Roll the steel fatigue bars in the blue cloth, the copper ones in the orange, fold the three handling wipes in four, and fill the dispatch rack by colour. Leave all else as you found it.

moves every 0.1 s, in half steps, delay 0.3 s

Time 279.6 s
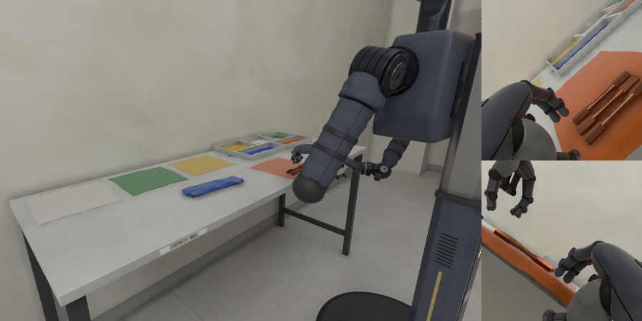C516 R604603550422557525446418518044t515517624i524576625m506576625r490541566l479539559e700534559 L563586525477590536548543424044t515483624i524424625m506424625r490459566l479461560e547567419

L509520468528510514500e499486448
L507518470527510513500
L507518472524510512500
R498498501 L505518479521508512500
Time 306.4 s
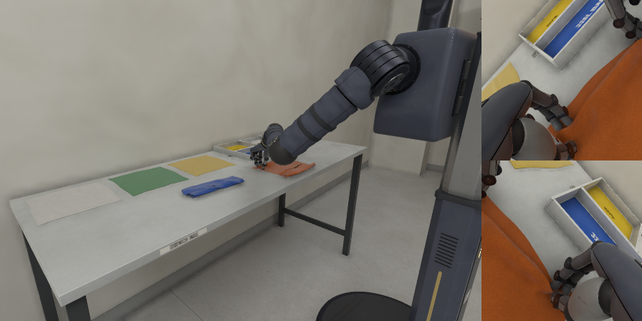C516 R552597594500600500410500544000t515541623i523554625m506553624r490542556l478542551e640508567 L523597558496600508550509414017t515471624i524440626m506438625r490459566l478461559e532551453

L497510502t500495500i500505500m500505500
Lt500494500i500506499m500505500
Lt500494500m500506500
Lt499494499m500506499
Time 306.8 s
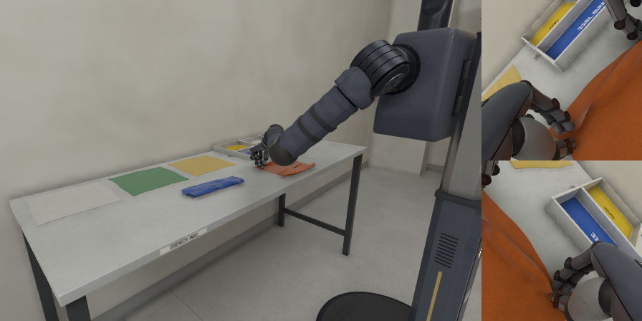C516 R552597594500600500410500544000t515541622i523554625m506553624r490542556l478542551e640508567 L523597559494599510550511414006t515467625i524448626m506443625r490459566l478461559e533551452

Lt499493499m500506499
Lt500492499
Lt500494498i499503499m500502499
Lt501487496i498505498m499506497r500500498l501500499
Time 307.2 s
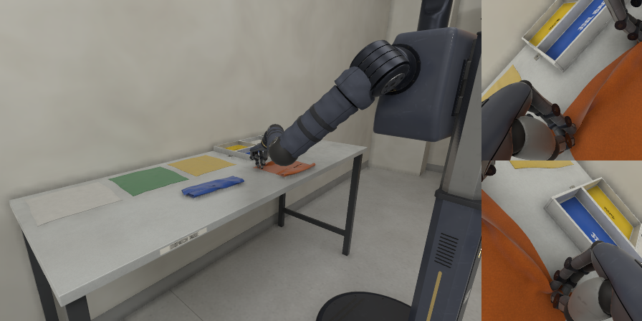C516 R552597594500600500410500544000t515541622i523554625m506553624r490542556l478542551e640508567 L523597559494599510550511414000t515462625i524452625m506450626r490459566l478461559e533551452

Lt501481493i497508497m499510495r500500497l501500497
Lt501479492i497507497m499511494
Lr500500497
Lt501480492r500500497l501499498
